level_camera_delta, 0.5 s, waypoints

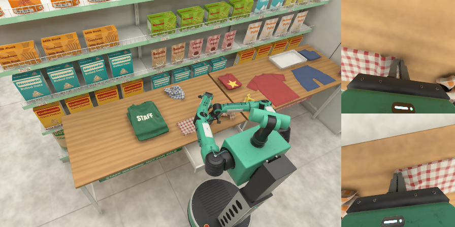R 414 1544 1160, -11 99 3, -90 -9 -43, 2. L 367 1544 1265, -4 99 -10, 90 8 42, 8. Base. Camera 2359, 3 77 63, 100 -4 0

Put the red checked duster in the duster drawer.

R507498503502500495524 L507497504502499495518 B500500500
